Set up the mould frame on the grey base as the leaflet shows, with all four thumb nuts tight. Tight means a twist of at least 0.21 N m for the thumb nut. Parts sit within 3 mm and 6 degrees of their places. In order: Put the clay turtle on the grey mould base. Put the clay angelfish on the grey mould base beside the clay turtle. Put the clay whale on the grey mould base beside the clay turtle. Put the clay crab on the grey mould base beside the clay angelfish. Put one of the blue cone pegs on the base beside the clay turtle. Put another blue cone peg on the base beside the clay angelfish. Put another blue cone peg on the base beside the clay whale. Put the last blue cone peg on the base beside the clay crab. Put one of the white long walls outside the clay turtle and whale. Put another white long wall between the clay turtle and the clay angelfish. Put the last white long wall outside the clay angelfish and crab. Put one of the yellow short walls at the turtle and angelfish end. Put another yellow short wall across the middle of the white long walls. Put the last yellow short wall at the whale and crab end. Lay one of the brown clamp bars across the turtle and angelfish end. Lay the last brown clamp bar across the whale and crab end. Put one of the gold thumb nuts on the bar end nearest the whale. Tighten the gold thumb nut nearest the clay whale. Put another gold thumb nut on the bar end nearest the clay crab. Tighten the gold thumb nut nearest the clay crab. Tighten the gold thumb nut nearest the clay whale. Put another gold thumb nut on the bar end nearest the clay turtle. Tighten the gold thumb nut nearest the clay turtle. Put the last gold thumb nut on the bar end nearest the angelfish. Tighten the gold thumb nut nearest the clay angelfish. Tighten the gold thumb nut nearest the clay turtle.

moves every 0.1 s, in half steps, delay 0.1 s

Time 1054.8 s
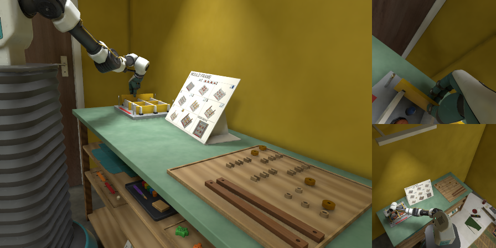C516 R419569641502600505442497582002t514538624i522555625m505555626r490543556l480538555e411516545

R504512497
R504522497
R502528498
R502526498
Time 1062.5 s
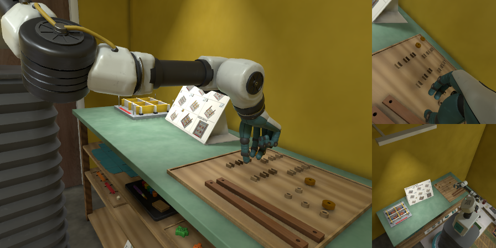C516 R547566388500600500575500567027t515526624i524568625m506568625r490540566l478539559e453509346

R525572441500514500500
R511574468500508500500
R502560488
R496534499
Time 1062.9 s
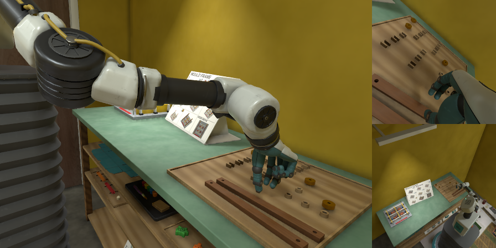C516 R550578382499600501578500563027t515526624i524568625m506568625r490540566l478539559e454514353

hold
hold
hold
hold
hold
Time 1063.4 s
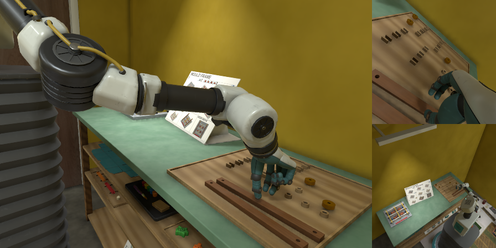C516 R550580382500600500578500563027t515526624i524568625m506568625r490540566l478539559e454514354

R494498503
R492498503
hold
hold
hold
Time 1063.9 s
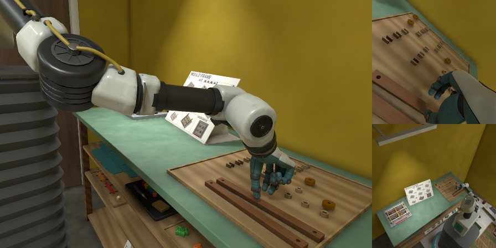C516 R549580382500600500578500563027t515526624i524568625m506568625r490540566l478539559e454514354

R495512493500502500500
R492524485
R492530487500502500500
R495526495
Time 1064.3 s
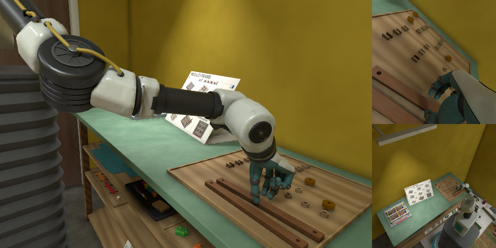C516 R549584380500600500578500562027t515526624i524568625m506568625r490540566l478539559e453515354

R496516501
hold
hold
Rt500504500i500495500m500496500
hold
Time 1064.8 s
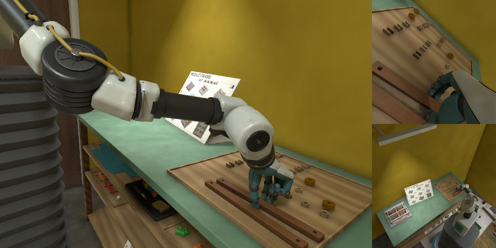C516 R549586380500600500578500562026t515526624i524567625m506567625r490540566l478539559e454516356

Rt500504500i500495500
Rt500504500i500495500m500496500
Rt500499501i500499500
Rt501500500i500498499m500501500
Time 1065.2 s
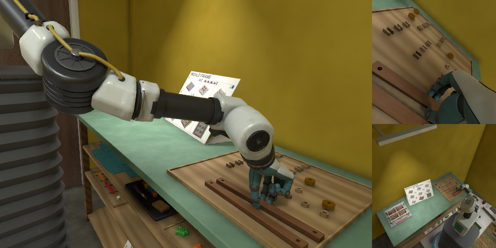C516 R549586380500600500578500562020t515528625i524563626m506563625r490540566l478539559e453516356

Rt501509497i499495498m500498499r500500499
Rt502519494i499491497m500494497r500500497l501501498
Rt502524492i498488497m500490496l501501497
Rt502521493i498488496r500500497
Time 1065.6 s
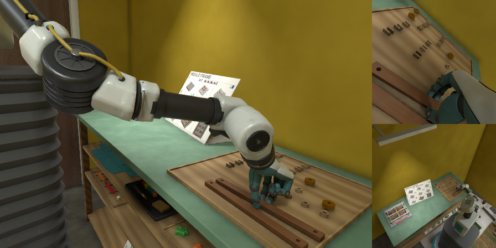C516 R549586380500600500578500562016t515531624i524562626m506563625r490540563l479539557e453516356

R496486501t502521493r500500497l501500498
R496464501i498488496r500500497l501500498
R498434498r500500497l500500498
R496410501
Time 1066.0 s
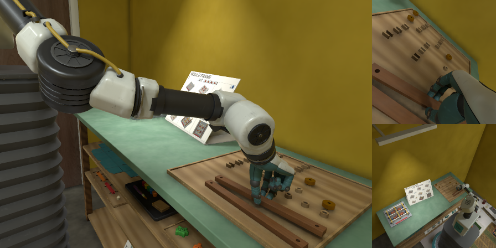C516 R549580380500600500578500562016t514531624i524562625m506563625r490540560l479540554e453514351

R488404514500496500500t503522492r500501497l500500498
R470410537500488500500
R449430561500480500500
R436456579500474500500t503521493r499501499l500501499
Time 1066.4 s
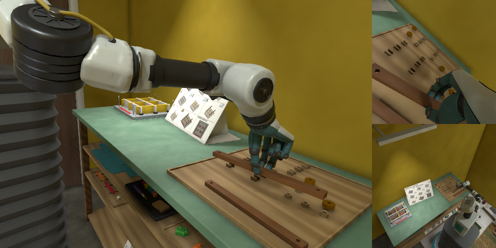C516 R542561389500600499572500569016t514531624i524562625m506563625r490541557l479540552e452503340

R431480588502472502500
R430492592502470502500
R428498593502470500500r500501499l500501499
R428500593500470500500
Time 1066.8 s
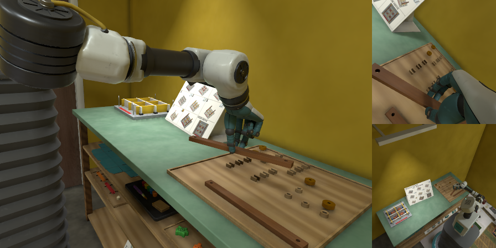C516 R531560405500600500559500581016t515531624i524562625m506563625r490542557l478541552e450505340

R430500592500470500500
R430498592500470500500
R428500593500470500500
R430500590500470500500
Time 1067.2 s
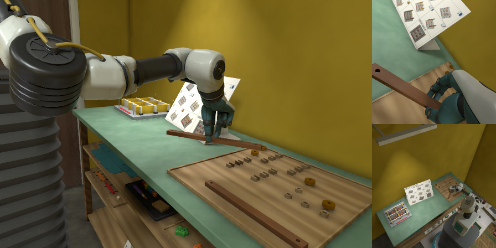C516 R517559423501600500541500591016t515531624i524562625m506563625r490542556l478541551e447518349

R430500592502470502500
R430500592502470502500
R428500593500470500500
R430500592500470500500
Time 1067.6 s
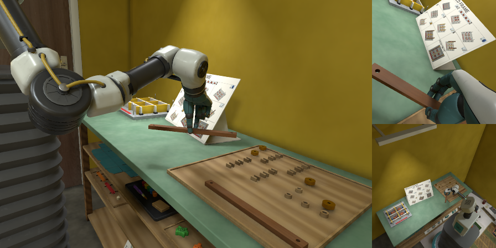C516 R502559444500600500518500598016t515531624i524562625m506563625r490542556l478541551e441532367

R430500592500470500500
R432500592500470500500
R437500583500474500500
R450500565500478500500
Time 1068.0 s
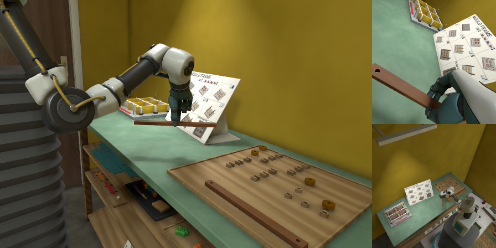C516 R490559460500600500501500600016t515531624i524562625m506563625r490542556l478541551e433539390

R466500540500486500500t504521493m499490496r500501500
hold
R495500505
R498500500
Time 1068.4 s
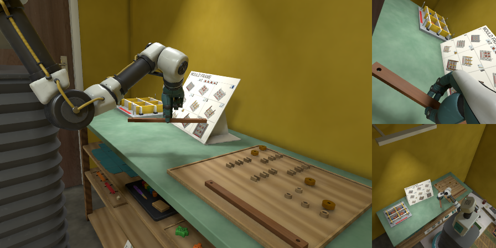C516 R486559465500600500495500600016t515531624i524562625m506562625r490543556l478541551e430540397

hold
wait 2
R498502498
R500502498
hold
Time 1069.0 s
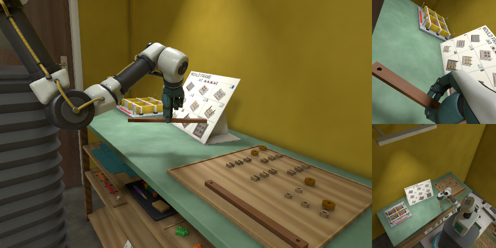C516 R486560465500600500495500600016t515531624i524562625m506562625r490543556l478541551e430540397

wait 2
Rm500491496l501499503
hold
Rl501499503
Rl501499502
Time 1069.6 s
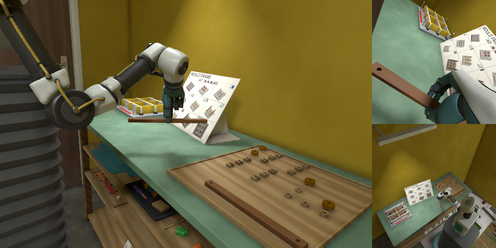C516 R486560465500600500495500600016t515531624i524562625m506562624r490543556l479540554e431540397

hold
Rl502499502
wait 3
B501502503
B505506513
B511513528
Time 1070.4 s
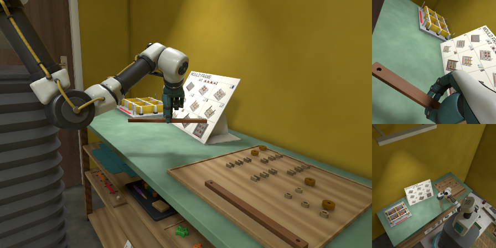C516 R486559467500600501493499600016t516531624i524562625m506562624r490543556l480539556e431540399

B516521542
B520528555
B524533565
B527537573
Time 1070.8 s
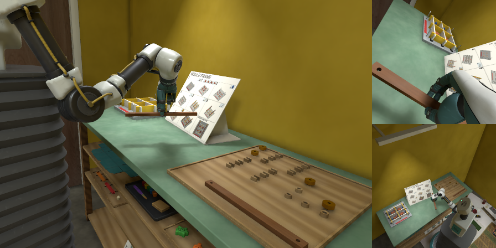C516 R472559503500600501476499597016t516531624i524562625m506562624r490543556l480539556e431540422

B528538576
B528539578
B527537575
B525534569
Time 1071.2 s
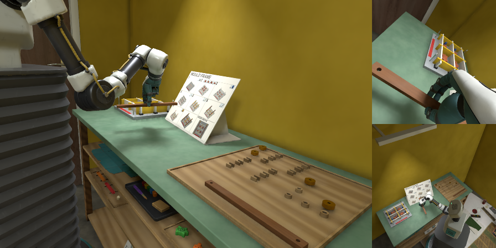C516 R452560539500600500458500591016t516531624i524562625m506562624r490543556l480539556e426540455

B521530560
B517524547
B512517534
B507509519
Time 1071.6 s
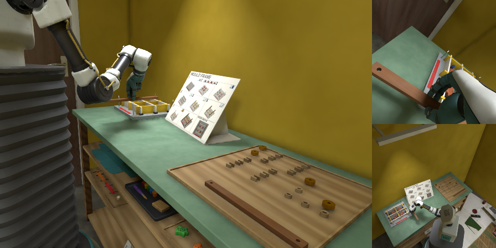C516 R431559564500600500446500584016t516531624i524562625m506562624r490543556l480539556e420540474

hold
hold
hold
hold
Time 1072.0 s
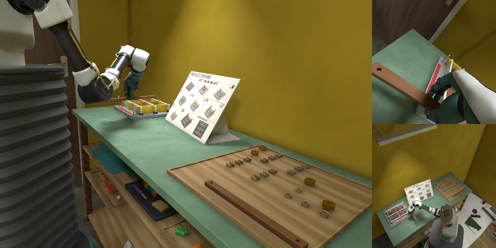C516 R430559565500600500445500583016t516531624i524562625m506562624r490543556l480539556e419540476

hold
R517500516
R536500535
R556500556
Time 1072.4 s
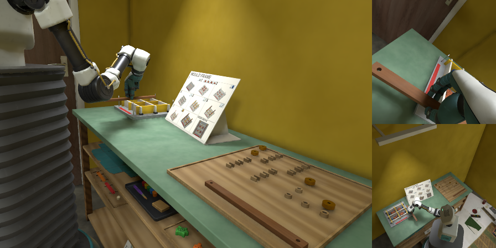C516 R434559570500600500445500583016t516531624i524562625m506562624r490543556l480539556e421538480

R564502567
R569500574
R567502574
R564504571
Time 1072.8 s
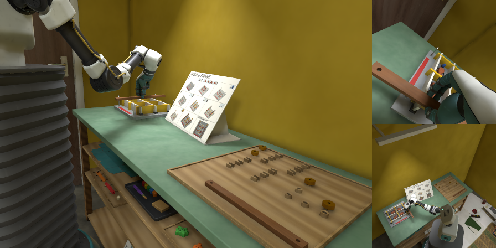C516 R447560585499600500445500583016t516531624i524562625m506562624r490543556l480539556e426528495

R561506565
R551510552
R536514537500500498500
R521514519
